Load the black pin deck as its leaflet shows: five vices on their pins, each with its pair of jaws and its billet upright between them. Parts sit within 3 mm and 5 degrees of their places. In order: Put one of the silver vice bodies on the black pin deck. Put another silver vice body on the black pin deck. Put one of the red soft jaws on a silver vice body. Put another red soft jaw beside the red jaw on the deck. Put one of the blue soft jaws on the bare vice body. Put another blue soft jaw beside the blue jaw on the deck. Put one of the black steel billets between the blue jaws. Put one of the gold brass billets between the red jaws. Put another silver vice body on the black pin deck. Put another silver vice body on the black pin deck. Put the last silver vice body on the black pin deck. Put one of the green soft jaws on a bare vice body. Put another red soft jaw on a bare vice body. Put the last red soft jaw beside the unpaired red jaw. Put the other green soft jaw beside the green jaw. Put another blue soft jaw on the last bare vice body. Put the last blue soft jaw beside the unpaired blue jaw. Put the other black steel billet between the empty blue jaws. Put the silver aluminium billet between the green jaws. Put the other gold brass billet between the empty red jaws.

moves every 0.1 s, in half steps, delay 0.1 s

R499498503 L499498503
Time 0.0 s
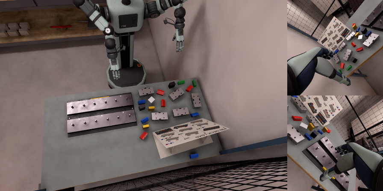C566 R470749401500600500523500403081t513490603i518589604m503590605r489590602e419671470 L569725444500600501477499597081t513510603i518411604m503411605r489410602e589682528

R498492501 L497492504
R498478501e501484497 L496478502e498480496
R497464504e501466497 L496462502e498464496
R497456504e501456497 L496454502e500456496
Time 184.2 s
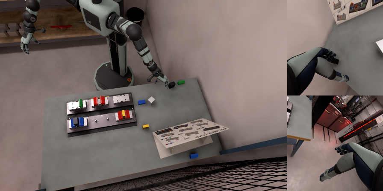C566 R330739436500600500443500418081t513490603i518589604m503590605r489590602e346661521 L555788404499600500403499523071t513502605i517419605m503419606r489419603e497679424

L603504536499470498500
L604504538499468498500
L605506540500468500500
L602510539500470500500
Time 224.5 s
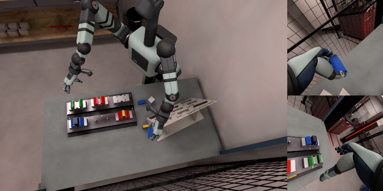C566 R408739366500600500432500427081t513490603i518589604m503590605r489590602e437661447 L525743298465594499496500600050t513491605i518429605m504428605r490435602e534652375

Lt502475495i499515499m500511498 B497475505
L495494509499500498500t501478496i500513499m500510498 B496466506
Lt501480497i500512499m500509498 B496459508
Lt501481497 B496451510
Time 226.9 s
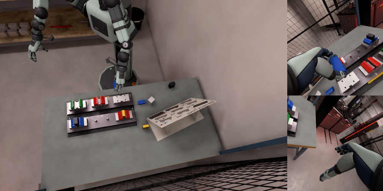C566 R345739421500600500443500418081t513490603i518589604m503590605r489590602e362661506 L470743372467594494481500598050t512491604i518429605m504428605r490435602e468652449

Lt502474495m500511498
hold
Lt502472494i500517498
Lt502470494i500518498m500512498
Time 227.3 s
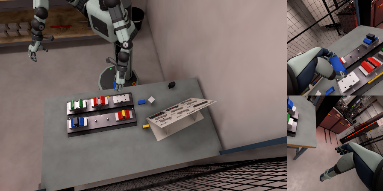C566 R345739422500600500443500418081t513490603i518589604m503590605r489590602e362661506 L470743372467594493482500598050t512491604i517428606m504428605r490435602e468652449

Lt503469493
hold
Lt503470494
L502506504
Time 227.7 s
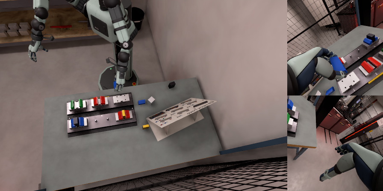C566 R345739421500600500443500418081t513490603i518589604m503590605r489590602e362661506 L470743372467594494482500598050t513491604i518429606m503428605r490435602e468652449

L502520504t502471494
L501544502
L500566500t502473494i499517498m500511498
L500584500i499516498
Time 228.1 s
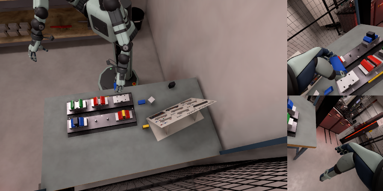C566 R345739422500600500443500418081t513490603i518589604m503590605r489590602e362661506 L470750372467594493482500598050t513491605i518429606m503428605r490435602e468653445

L502594499t502473495
L503588501t501474495
L503572501
L504556503
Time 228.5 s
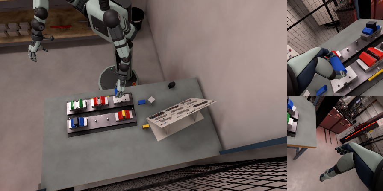C566 R345739421500600500443500418081t513490603i518589604m503590605r489590602e362661506 L470769372467594494482500598050t513491605i517428605m503428605r490435602e468661427

L502546504498498501500
L501548502
L500554500
L503548501
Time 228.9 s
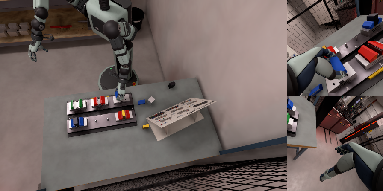C566 R345739422500600500443500418081t513490603i518589604m503590605r489590602e362661506 L471780372466594493481501598050t513491605i517428605m503428605r490435602e468669417

L501530502t501475495i500515498
L501512502
hold
Lt501476496i500515499
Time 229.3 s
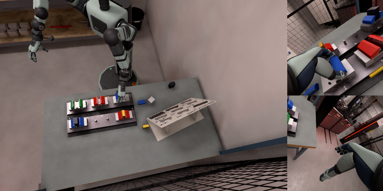C566 R345739421500600500443500418081t513490603i518589604m503590605r489590602e362661506 L471786371467594493481501598050t513491604i517428605m503428605r490435602e468676411

hold
Li500514499m501510499
Li500515499
L501500502t501474495m501511498
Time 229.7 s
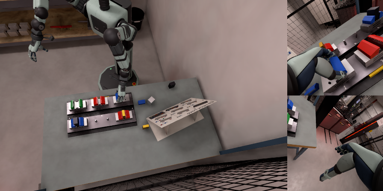C566 R345739421500600500443500418081t513490603i518589604m503590605r489590602e362661506 L471786371467594493481501598051t513491604i517428605m504428606r490435602e468676411

L499500503501500497500t501473495i500516498m500511498
L499500503503500496500t501472494i500517498m500512498
L497502504504500494500e467506510
L497504504504500494500
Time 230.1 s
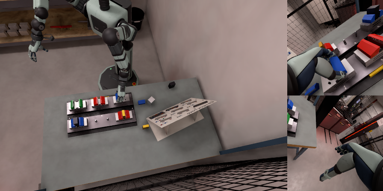C566 R345739421500600500443500418081t513490603i518589604m503590605r489590602e362661506 L470786371468595494481500598050t512491604i518429605m504428606r490435602e466676411

L499510503
L499516503501500497500
L501518502t502473495i499516498m500511498
L502514504
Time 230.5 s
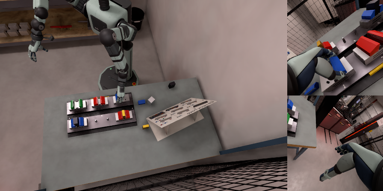C566 R345739421500600500443500418081t513490603i518589604m503590605r489590602e362661506 L470789372471596495481499598050t512491604i518429605m504428606r490435602e462678411

hold
L500502504t502474495i500515498
hold
hold
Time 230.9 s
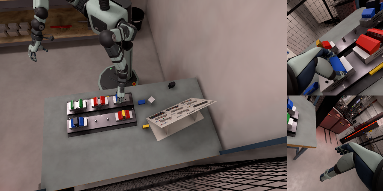C566 R345739422500600500443500418081t513490603i518589604m503590605r489590602e362661506 L470790372472596495481500598050t512491604i518429605m503428606r490435602e461680410

Lt501485498i500509500m500507499
Lt500497500i500502500m500501500
Lt500501500i500499500m500499500r500499500
L502498504
L502490504r500498500
